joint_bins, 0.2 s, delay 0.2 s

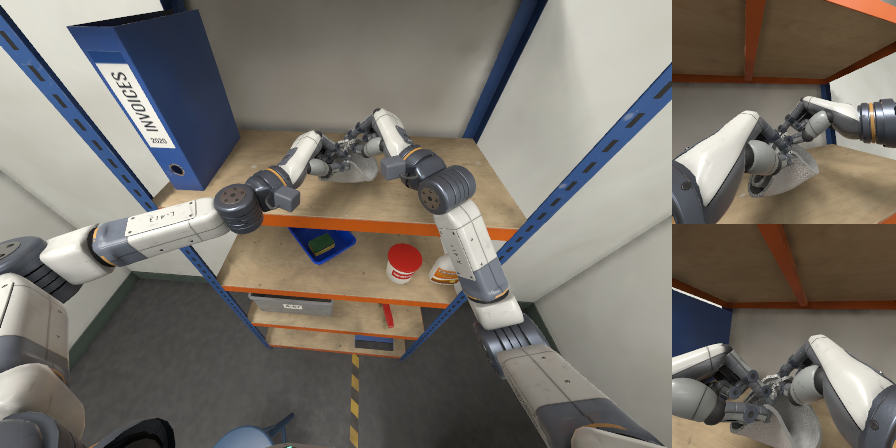R joints 39 17 -25 110 -150 42 -143, 557 14 1441, 51 71 -49, 69 0 72, 0, tips 7 36 123, 17 50 125, 7 45 63, -10 43 56, -22 41 51. L joints 69 56 -77 120 -15 -28 122, 515 22 1418, 50 -72 -47, -68 0 -73, 0, tips 15 -39 126, 18 -52 126, 6 -45 63, -10 -43 56, -22 -42 51. Torso joints 875. Camera 119 7 1666, 67 6 -74, 8 -100 0

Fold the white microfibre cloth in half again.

112 129 128 140 119 120 127 1 128 128 128 128 128 128 128 128 128 128 128 128 128 128 128 102 130 139 136 94 125 138 0 128 128 128 128 128 128 128 128 128 128 128 128 128 128 128 128
